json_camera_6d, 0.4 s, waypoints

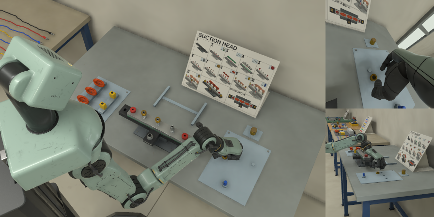R 282 207 1426, 3 58 81, 97 -20 11, 21, tips 22 28 129, 23 84 131, 8 52 90, -13 48 79. Base. Camera 1326, -4 -59 -81
{"arm": {"position": [0.282, 0.207, 1.426], "rotation": [-0.228, -0.786, 0.574, 0.973, -0.203, 0.108], "gripper": 0.021, "thumb": [0.022, 0.028, 0.129], "index": [0.023, 0.084, 0.131], "middle": [0.008, 0.052, 0.090], "ring": [-0.013, 0.048, 0.079]}, "base": [0.000, 0.000, 0.000]}

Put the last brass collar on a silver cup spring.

{"arm": {"position": [0.282, 0.221, 1.456], "rotation": [-0.228, -0.787, 0.574, 0.973, -0.204, 0.106], "gripper": 0.020, "thumb": [0.022, 0.029, 0.129], "index": [0.023, 0.083, 0.131], "middle": [0.008, 0.052, 0.090], "ring": [-0.013, 0.048, 0.079]}, "base": [0.000, 0.000, 0.000]}
